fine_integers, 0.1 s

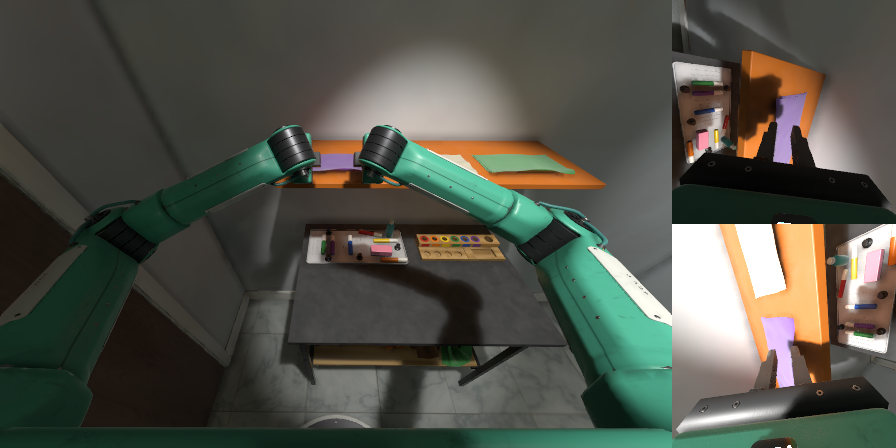R 712 -87 462, 82 -1 -57, -57 1 -82, 20. L 713 82 462, 82 0 -57, 57 0 82, 21. Base. Head 0 43. Camera 140 0 771, 73 0 -68, 0 -100 0
71222,-8714,46248,-16326,16551,-8543,2040,71254,8225,46249,16456,16428,8546,2107,0,0,0,17,7489

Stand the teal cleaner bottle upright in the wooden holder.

69379,-8703,47158,-16511,16661,-8500,3240,69511,8232,47258,16581,16553,8417,3207,3,13,1,46,7487
